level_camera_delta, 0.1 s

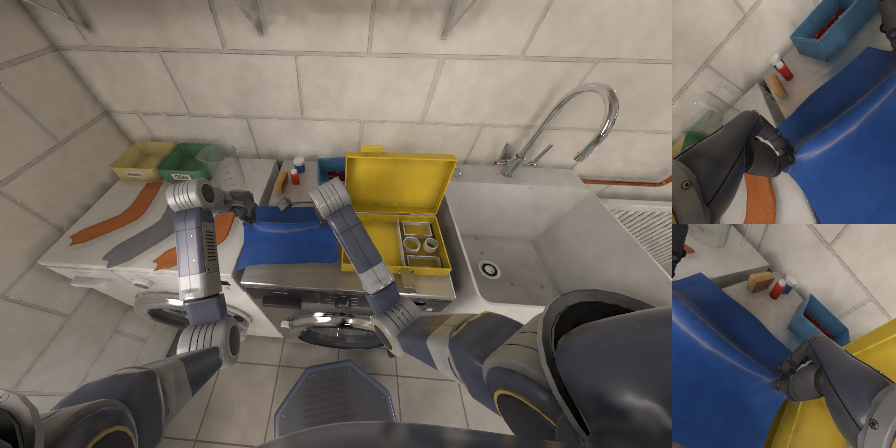R -37 536 436, 0 100 0, -10 0 100, 0, tips 16 36 125, 22 51 126, 6 52 126, -12 47 122, -28 49 110. L -264 535 440, 0 100 0, -14 0 -99, 0, tips 16 -38 125, 21 -51 126, 8 -50 127, -12 -47 122, -28 -49 110. Base. Head -9 52. Camera 596, 0 79 62, 100 0 0

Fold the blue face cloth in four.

R497480505501501500499t503536482i496479490m500489494r500500500l500500500 L497480508500502500500t503466483i498520490m497512493r500500500l500500500 B500500500
